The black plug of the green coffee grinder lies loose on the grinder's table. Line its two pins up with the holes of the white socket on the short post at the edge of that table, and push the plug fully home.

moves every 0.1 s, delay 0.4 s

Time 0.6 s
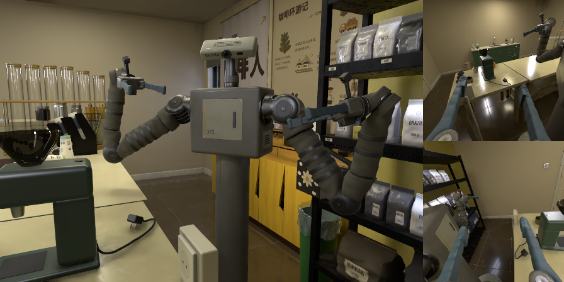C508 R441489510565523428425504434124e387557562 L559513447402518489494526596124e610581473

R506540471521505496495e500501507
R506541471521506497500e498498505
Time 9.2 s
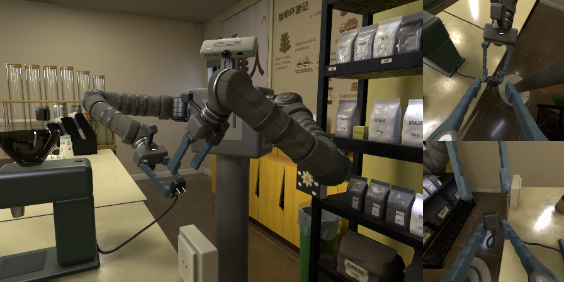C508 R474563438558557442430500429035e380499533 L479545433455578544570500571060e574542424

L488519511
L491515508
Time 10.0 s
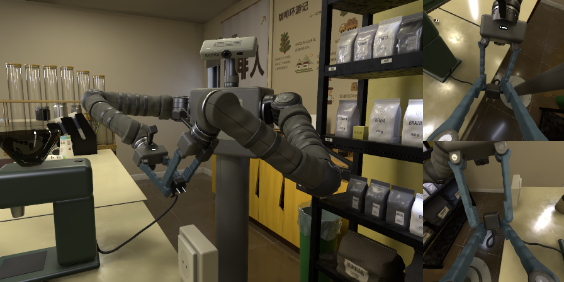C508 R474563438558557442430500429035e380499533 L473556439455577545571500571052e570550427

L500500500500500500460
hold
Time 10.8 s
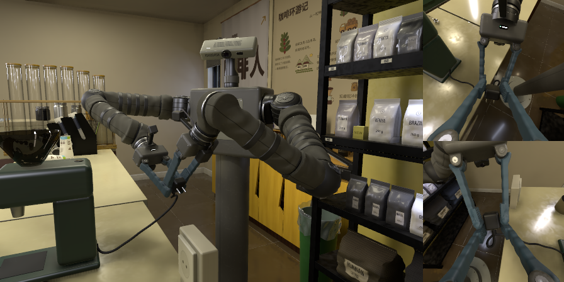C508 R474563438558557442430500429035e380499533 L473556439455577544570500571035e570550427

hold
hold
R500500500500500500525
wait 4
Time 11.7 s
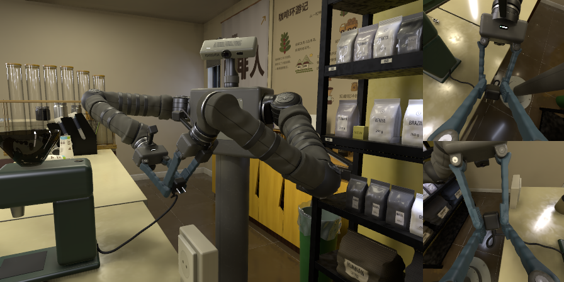C508 R474563438558557442430500429060e380499533 L473556439455577545571500571035e570550428

R491500511e496494512
R481498521e492489526
R473495531e489483540
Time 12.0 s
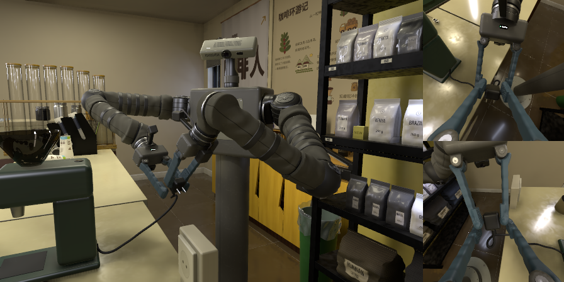C508 R474563438558557442430500429060e380499533 L473556439455577545571500571035e570551428

R467490539e487483553 L500496499500498498500
R465486544e487489564 L499489497500496496500
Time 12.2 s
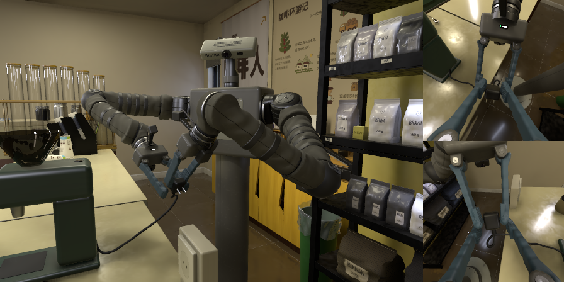C508 R473563439558557442430500429060e380499534 L473556439455577545571500571035e571551428

R465481547e488499572 L499483490500492493500
R466478548e492508577 L498480482500489489500
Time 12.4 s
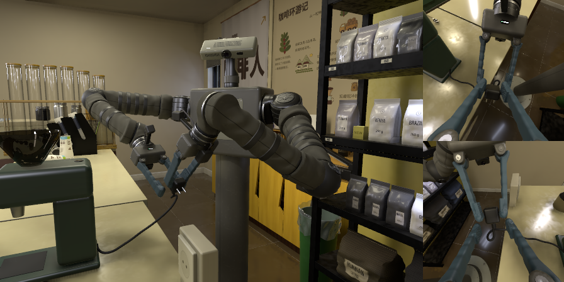C508 R469562444558557442430500429060e378496540 L473556439455577545571500571035e571551428

R468475548 L498482472500485486500
R470475547 L497485465500483485500
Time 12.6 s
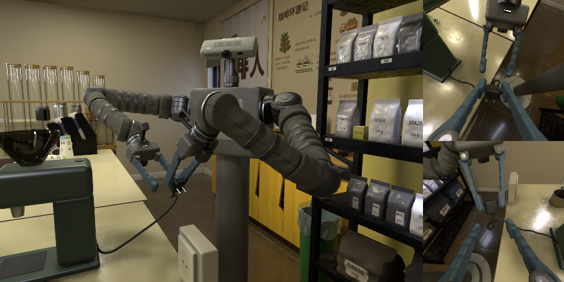C508 R462560451558557442429499429060e376494550 L473555439455578544569499572035e570550427

R472476543 L496490459499482485500
R476478537 L496493456498481485500e485469491
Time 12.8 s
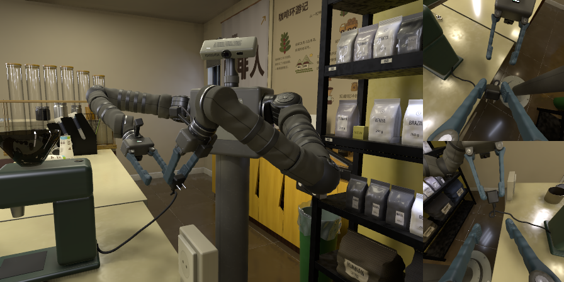C508 R455556461558557442429500429060e374494564 L473551435458581541563494577035e568546425

R481481529 L496496454498480485500e485470492
R486486522 L496498453497480486500e487468493
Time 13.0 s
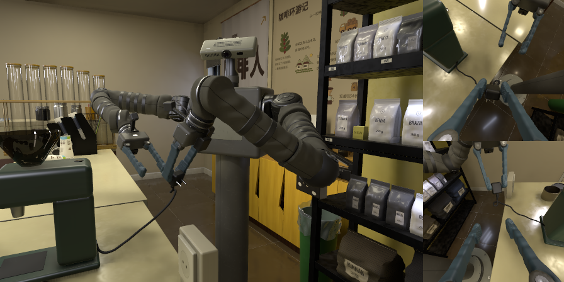C508 R450551469558557441429499429060e374497577 L472548429461584537554489583035e566540423

R491490515 L496500452497479487500e489465493
L496502452496479487500e487466495
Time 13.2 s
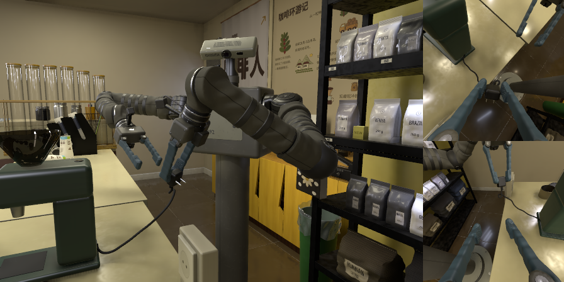C508 R446548474558557442429500429060e375500588 L471548424464587534547486587035e564534421

L496504452496479488500e486468497
L497506452495479488500e483471499
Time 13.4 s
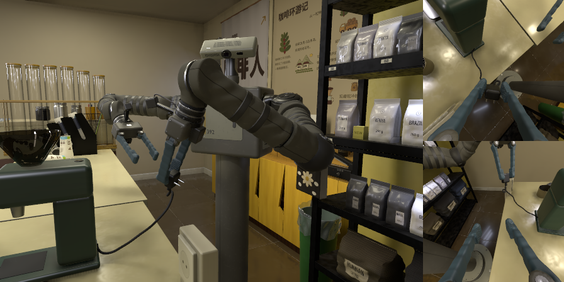C508 R443545479558557442429500429060e377502594 L471547414469591528532482593035e561529420

L497508451495479489500e482474500
L498511452494478490500e480477502
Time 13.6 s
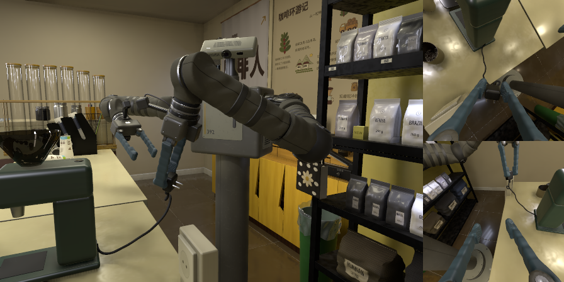C508 R443544480558557442430500429060e377502597 L470547408472593524522482596035e559523419

L498516453494478490500e478483503
L500523453493478491500e478488504
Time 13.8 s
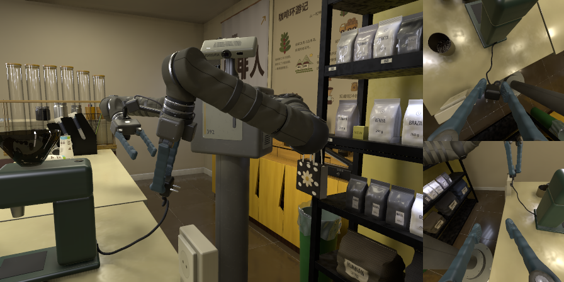C508 R442544480558557442430500429060e377502597 L469548400476595519509483598035e556517418

L501531455493479491500e478496505
L504541458493480492500e480505506
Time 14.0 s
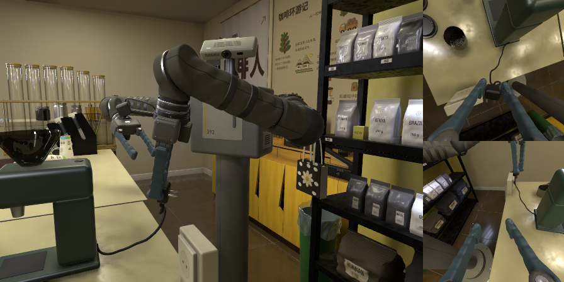C508 R442544480558557442430500429060e377502597 L469550391480597514495485599035e552513418

L505546465493483494500e485510505
L507546473494487495500e491514504
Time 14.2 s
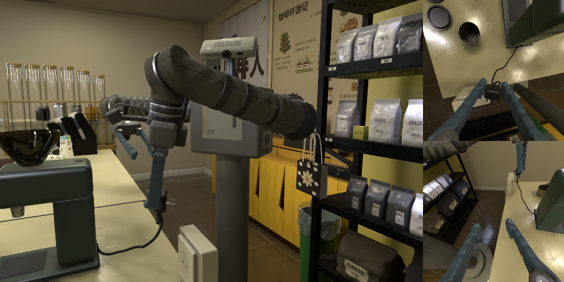C508 R442544480558557442430500429060e377502597 L469555382486599508478489597035e548511419

L506540482496491497500
L506532488497494498500
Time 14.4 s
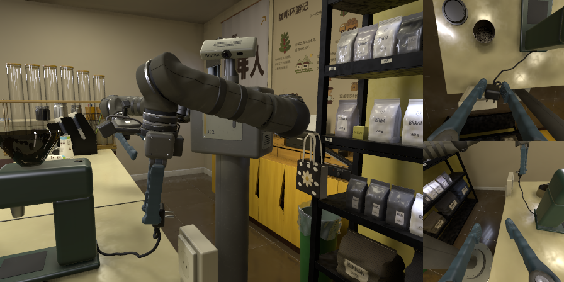C508 R443544480558557442430500429060e377502597 L469560376489599504470493595035e544510420

L504522493
hold
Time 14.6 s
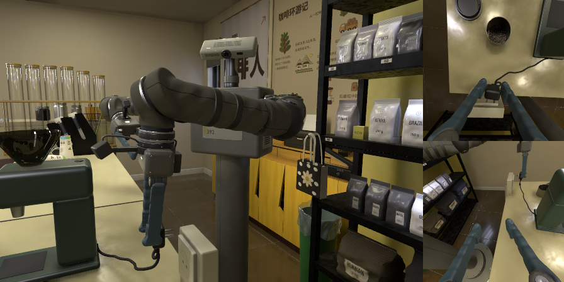C508 R442544480558557442430500429060e377502597 L470568371492600500461497592035e542512421

L501504499
hold
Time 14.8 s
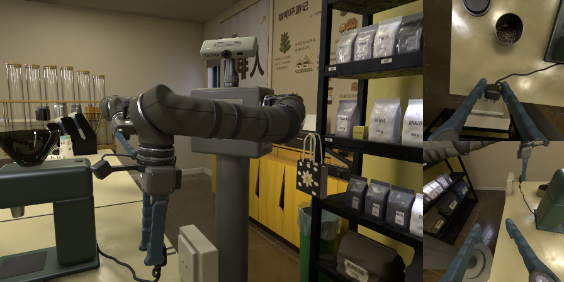C508 R442544480558557442430500429060e377502597 L471574369493600498457499590035e541515421

hold
L503500500499498499500
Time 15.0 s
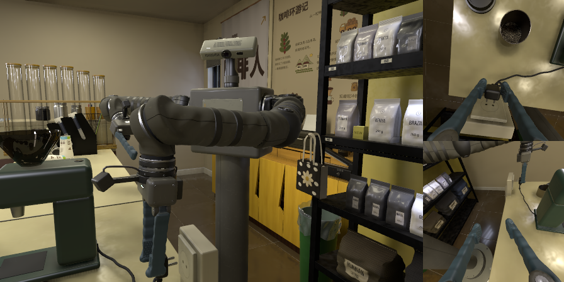C508 R442544480558557442430500429060e377502597 L472577368493600497456499590035e541517421

L506500501
L507502502499498499500
L508505503
L506507503
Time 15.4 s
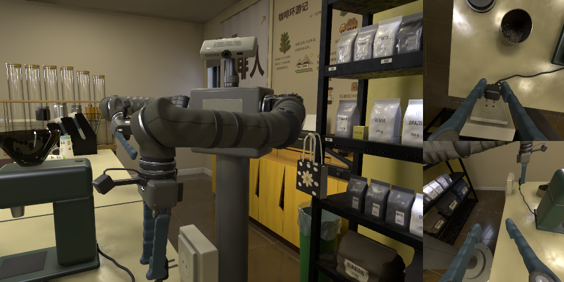C508 R442544480558557442430500429060e377502597 L472577368493600497456499590035e542517421

L506507503
L505506502
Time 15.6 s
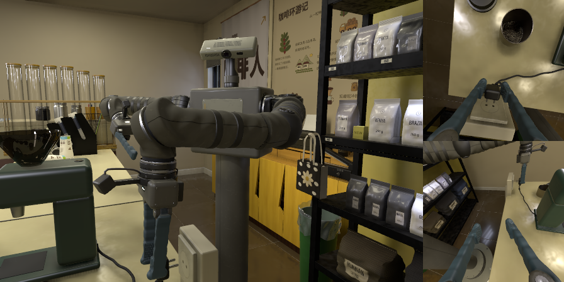C508 R442544480558557442430500429060e377502597 L473577368494600496455500589035e544517421

L504505502
L504503502
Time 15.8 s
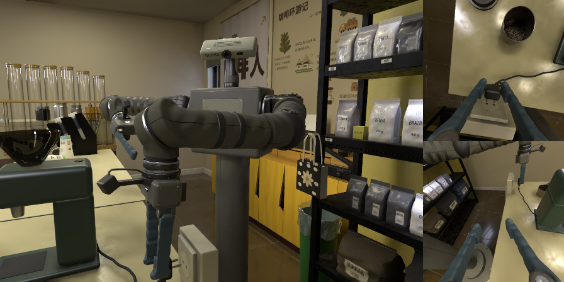C508 R442544480558557442430500429060e377502597 L474578369494600496454500589035e545518420

L504502502
L505501502
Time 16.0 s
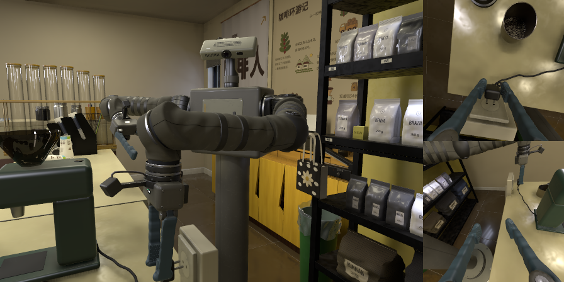C508 R442544480558557442430500429060e377502597 L475579369494600496454500589035e547519420

L506500502
L508500502500499499500
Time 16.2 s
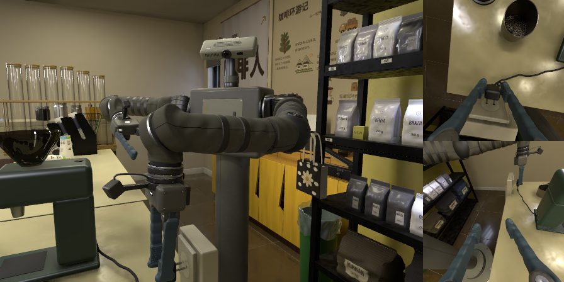C508 R442544480558557442430500429060e377502597 L475580370494600496454500589035e548520420

L509500503
L507502502
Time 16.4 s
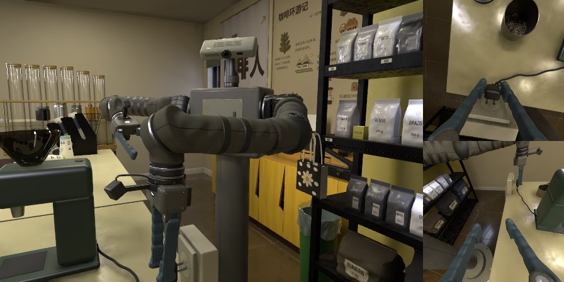C508 R442544480558557442430500429060e377502597 L476580370494600496455500589035e549520420

R500500500
L504502501
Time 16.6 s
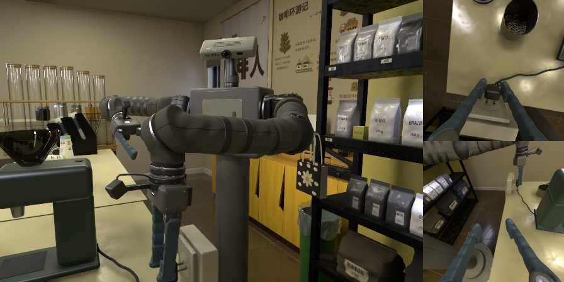C508 R442544480558557442430500429060e377502597 L476579370493600496455500589035e550520420

hold
hold
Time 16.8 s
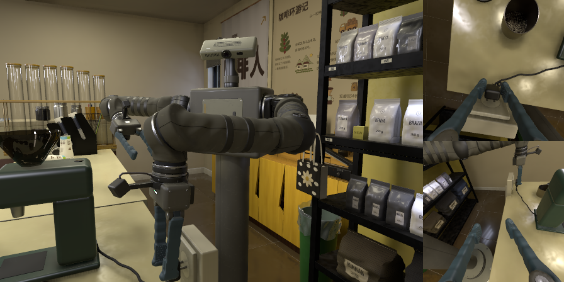C508 R442544480558557442430500429060e377502597 L477579371494600496454501589035e551520419

L506501502
L509501504
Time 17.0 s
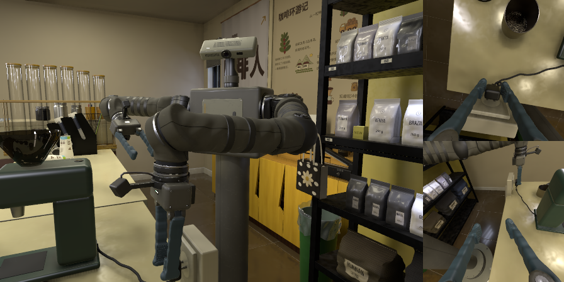C508 R442544480558557442430500429060e377502597 L477579371493600496454501589035e551520419

L513501505
L514501506
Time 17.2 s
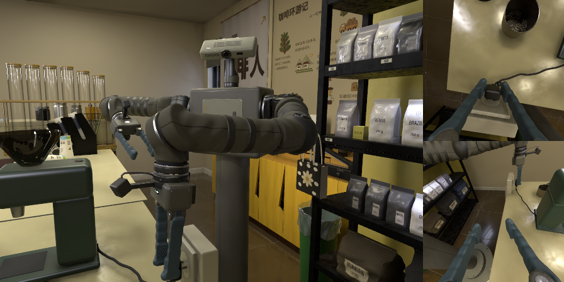C508 R442544480558557442430500429060e377502597 L478579371494600496454501589035e551520419

L515501507
L516501507
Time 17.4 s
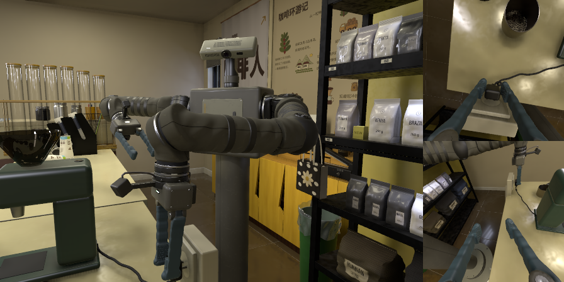C508 R442544480558557442430500429060e377502597 L479579371493600496454501589035e553520419

L513501506
hold
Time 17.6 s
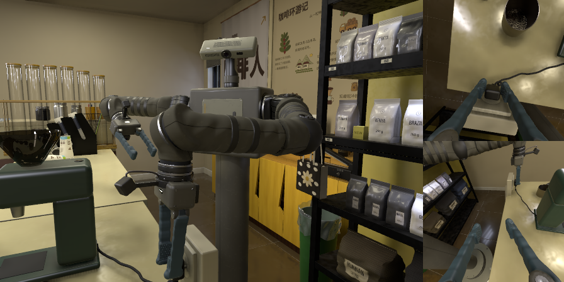C508 R442544480558557442430500429060e377502597 L479579372492600495455501589035e555521419

hold
hold
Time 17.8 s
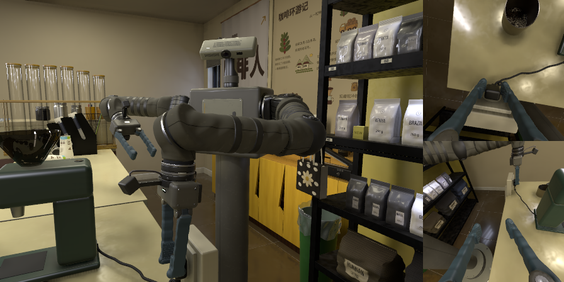C508 R442544480558557442430500429060e377502597 L480579372492600495455501589035e557521418

hold
L506501502
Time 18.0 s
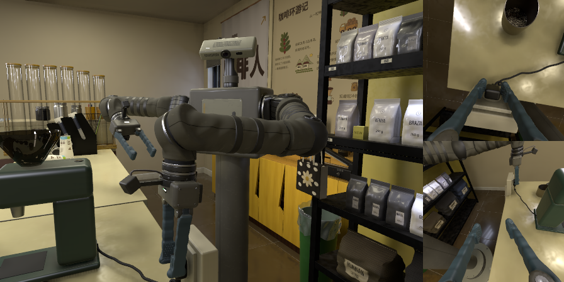C508 R442544480559557442430500429060e377502597 L480579372492600494455501589036e557521418

L501501500
L500501499
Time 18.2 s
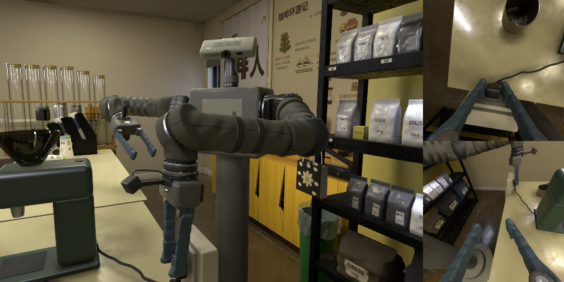C508 R442544480559557442430500429060e377502597 L481579372492600495455501589035e558521418

L499501498
hold
R500500500
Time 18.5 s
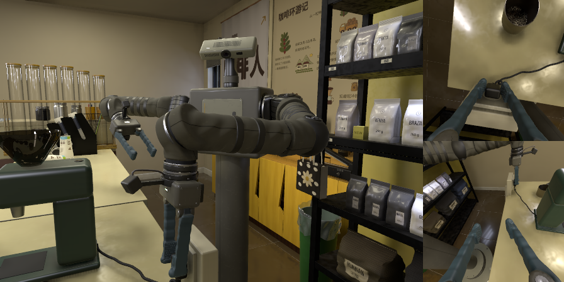C508 R442544480559557442430500429060e377502597 L481579372493600495455501589035e557521419

hold
hold
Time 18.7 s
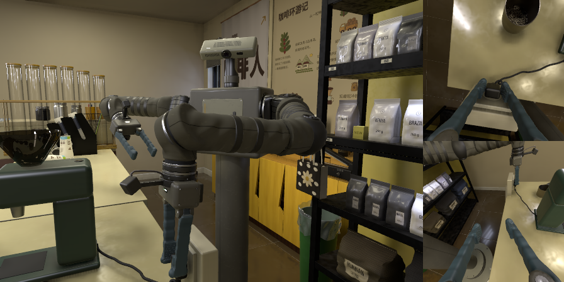C508 R443544480559557442430500429060e377502597 L481579372494600496455501589035e556520419

L500501499
L501501499500499500527
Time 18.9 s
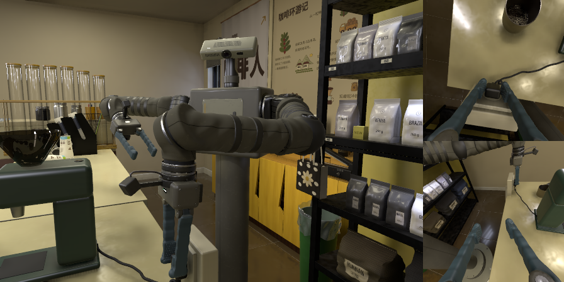C508 R443544480558557442430500429060e377502597 L481579372494600496454500589035e555520419

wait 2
L500501500
R500500500
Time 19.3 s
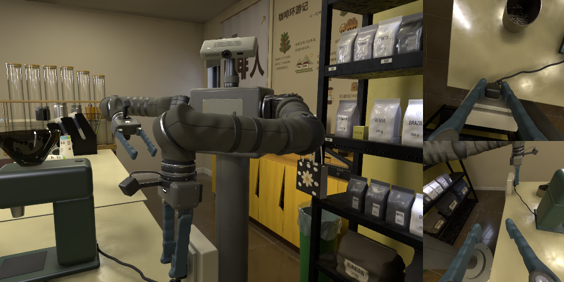C508 R443544480558557442430500429060e377502597 L481579372494600496454501589035e555520419

hold
L500499500
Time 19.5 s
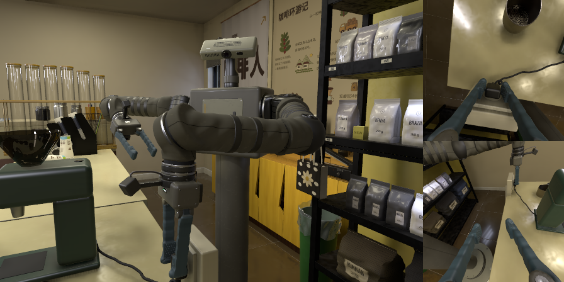C508 R443544480558557442430500429060e377502597 L481579372494600496454501589062e555520419

L499491500
L497480499
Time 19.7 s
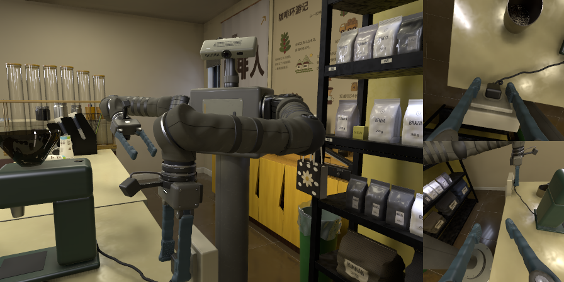C508 R443544480558557442430500429060e377502597 L481579372494600496453501589062e555520419

L496464500
L497451501
L500444504
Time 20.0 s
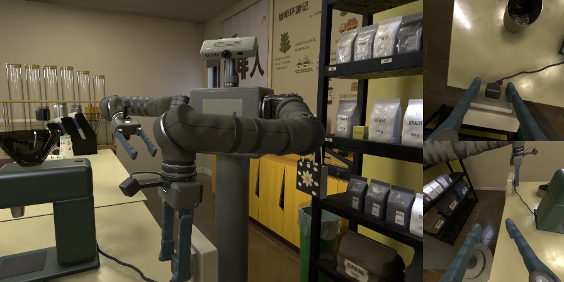C508 R443544480558557442430500429060e377502597 L481579372494600496453501589062e555520419

L504442507e503468498
L507448509e507472499
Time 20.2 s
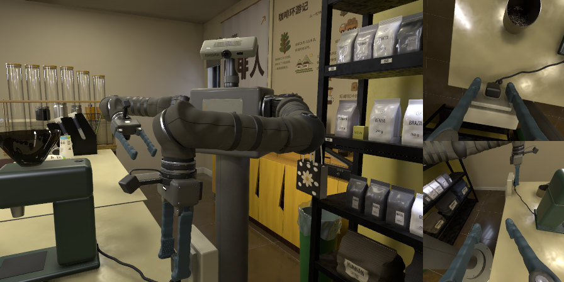C508 R443544480558557442430500429060e377502597 L480575372494600496454501589062e555517418

L509456510e508477499
L508467509
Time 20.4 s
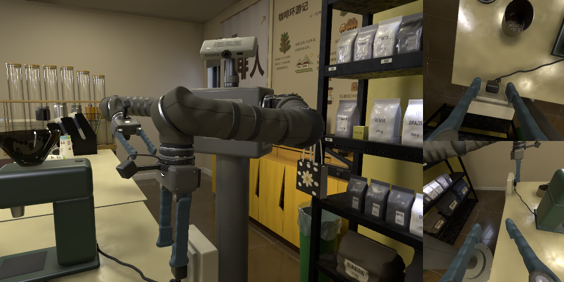C508 R443544480558557442430500429060e377502597 L480567372494600496453501589062e554511418

L507476507
L504486505
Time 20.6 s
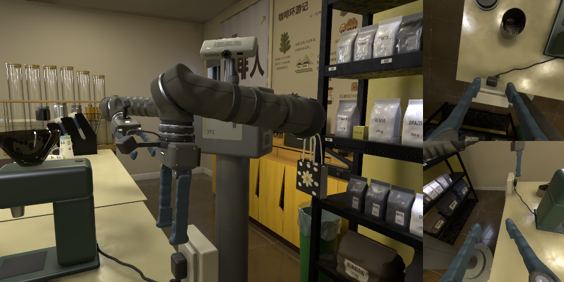C508 R443544480558557442430500429060e377502597 L480557373494600496453501589062e556506418

hold
hold
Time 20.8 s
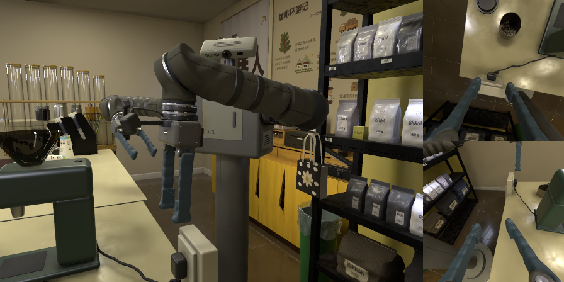C508 R443544480558557442430500429060e377502597 L482548375494600496453501589062e557503417

hold
hold
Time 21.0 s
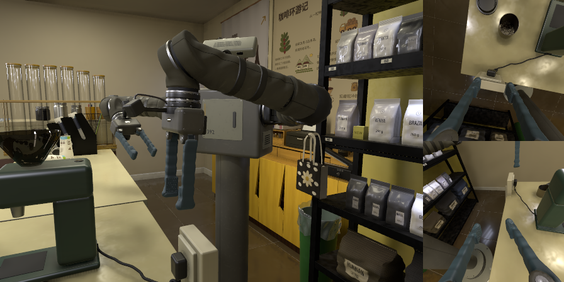C508 R443544480558557442430500429060e377502597 L483545376494600496454501589062e558501417

hold
hold
